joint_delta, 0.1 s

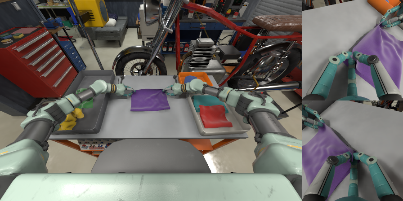R joints 67 36 -93 69 140 -30 82, 646 -108 908, 38 72 -58, 34 -69 -64, 0, tips 0 -9 148, 5 5 147, -3 6 147. L joints 57 38 -74 70 124 -41 93, 642 140 908, 39 -71 -58, -33 -70 64, 0, tips 0 9 148, 6 -5 148, -4 -6 147. Torso joints 459. Base. Head 0 52. Camera 103 0 1487, 61 0 -79, 0 -100 0

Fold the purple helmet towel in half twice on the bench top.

R500500500500500500500512t500520489i482488487m518485486 L500500500500500500500512t500482490i479513485m518514486 B500500500 E500500
